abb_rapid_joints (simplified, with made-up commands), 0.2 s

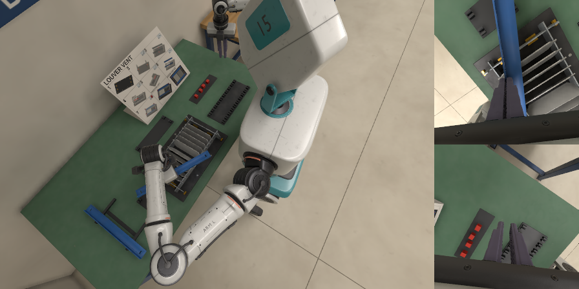R joints 129 64 -123 101 -74 91 106, 439 -370 155, 0 -1 -100, -96 -27 1, 13. L joints 122 70 -114 125 -79 89 108, 359 303 115, 1 1 -100, 83 -56 0, 2. Torso joints 360. Base. Camera 53 379 929, 23 -32 -92, -90 -43 -7
T_ROB_R: MoveAbsJ [128.9,63.7,-122.6,100.6,-73.7,90.6,106.2], v10, fine, tool0;
T_ROB_R: g_MoveTo 13.2;
T_ROB_L: MoveAbsJ [121.6,70.0,-114.4,124.9,-79.1,89.0,108.3], v10, fine, tool0;
T_ROB_L: g_MoveTo 2.3;
Set_torso [360.2];
Set_base [0.0,0.0,0.0];

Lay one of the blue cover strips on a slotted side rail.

T_ROB_L: MoveAbsJ [122.0,65.9,-112.4,129.9,-75.9,87.8,125.9], v300, fine, tool0;
T_ROB_L: g_MoveTo 0.2;
